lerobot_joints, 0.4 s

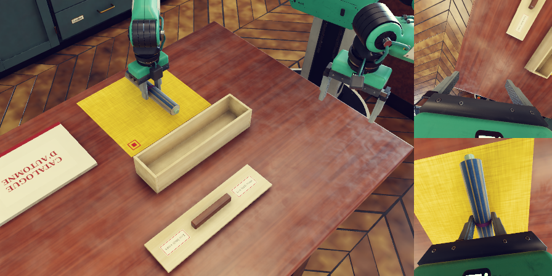R joints 95 38 -103 76 -84 81 -40, 706 -270 33, 1 0 -100, -98 21 -1, 38. L joints 92 41 -66 86 89 -115 46, 637 272 238, 0 0 -100, 0 -100 0, 110. Torso joints 454. Camera 1382 396 922, -53 -36 -76, -57 82 1
{"right_j1.pos": 95.1, "right_j2.pos": 37.7, "right_j3.pos": -103.2, "right_j4.pos": 76.4, "right_j5.pos": -84.1, "right_j6.pos": 80.6, "right_j7.pos": -40.2, "right_grip.pos": 34, "left_j1.pos": 91.5, "left_j2.pos": 40.7, "left_j3.pos": -65.6, "left_j4.pos": 86.4, "left_j5.pos": 89.4, "left_j6.pos": -115.4, "left_j7.pos": 45.7, "left_grip.pos": 100, "t1.pos": 454.2}

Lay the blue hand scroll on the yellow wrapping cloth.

{"right_j1.pos": 94.6, "right_j2.pos": 37.6, "right_j3.pos": -103.2, "right_j4.pos": 76.3, "right_j5.pos": -84.4, "right_j6.pos": 80.1, "right_j7.pos": -40.2, "right_grip.pos": 30, "left_j1.pos": 91.5, "left_j2.pos": 40.7, "left_j3.pos": -65.6, "left_j4.pos": 86.4, "left_j5.pos": 89.4, "left_j6.pos": -115.4, "left_j7.pos": 45.7, "left_grip.pos": 100, "t1.pos": 454.2}
